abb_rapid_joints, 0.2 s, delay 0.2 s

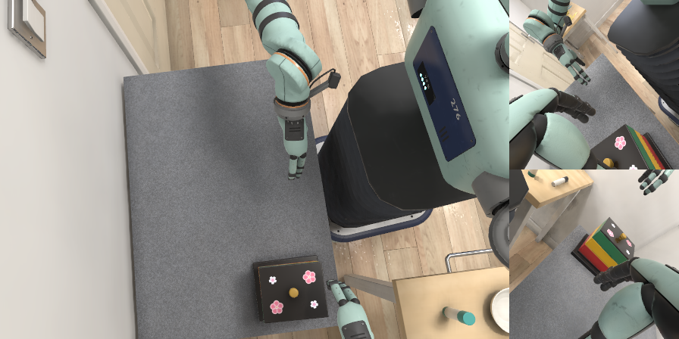R joints 57 44 -54 135 85 -85 39, 328 -13 152, 0 0 -100, 21 98 0, 81, tips 12 -10 103, 18 89 104, 3 89 105. L joints 67 114 -63 129 158 -66 -53, 330 295 247, 0 0 -100, -3 100 0, 80, tips 13 7 104, 18 -86 105, 3 -86 105. Torso joints 211. Base. Camera 440 169 918, -3 -21 -98, -97 23 -2
T_ROB_R: MoveAbsJ [57.4,44.2,-53.5,135.2,84.7,-84.6,39.1], vmax, fine, tool0;
T_ROB_R: g_MoveTo 80.6;
T_ROB_R: Set_thumb [12.3,-10.1,103.4];
T_ROB_R: Set_index [17.8,88.6,104.4];
T_ROB_R: Set_middle [3.2,89.4,105.3];
T_ROB_L: MoveAbsJ [67.3,114.3,-63.2,129.5,158.4,-66.4,-52.7], vmax, fine, tool0;
T_ROB_L: g_MoveTo 80.3;
T_ROB_L: Set_thumb [12.6,7.0,104.3];
T_ROB_L: Set_index [17.9,-85.7,104.9];
T_ROB_L: Set_middle [3.4,-86.1,105.1];
Set_torso [210.6];
Set_base [0.0,0.0,0.0];

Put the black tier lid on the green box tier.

T_ROB_R: Set_thumb [12.3,-10.3,103.4];
T_ROB_R: Set_index [17.7,88.8,104.4];
T_ROB_R: Set_middle [3.2,89.5,105.2];
T_ROB_L: MoveAbsJ [67.3,115.4,-63.1,129.9,158.9,-66.7,-52.1], vmax, fine, tool0;
T_ROB_L: g_MoveTo 80.6;
T_ROB_L: Set_thumb [12.6,10.8,102.9];
T_ROB_L: Set_index [17.9,-89.1,103.8];
T_ROB_L: Set_middle [3.4,-89.6,105.0];
Set_base [0.1,0.1,0.0];
